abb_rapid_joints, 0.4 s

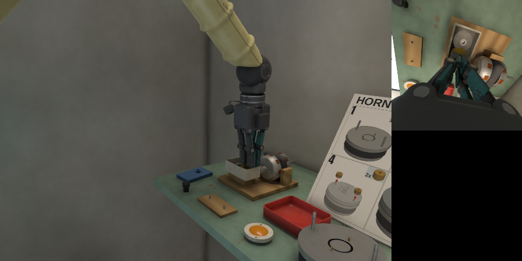R joints 142 -11 -2 97 13 -45 92, 781 -147 90, 1 -1 -100, 100 -10 1, 6. Torso joints 505. Camera 204 -656 367, 59 76 -26, 79 -61 0
MoveAbsJ [142.0,-10.6,-1.7,97.2,12.8,-44.9,91.7], vmax, fine, tool0;
g_MoveTo 6.5;
Set_torso [505.2];

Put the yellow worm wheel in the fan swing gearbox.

MoveAbsJ [141.7,-10.6,-1.8,97.2,13.1,-44.7,91.9], vmax, fine, tool0;
g_MoveTo 21.6;
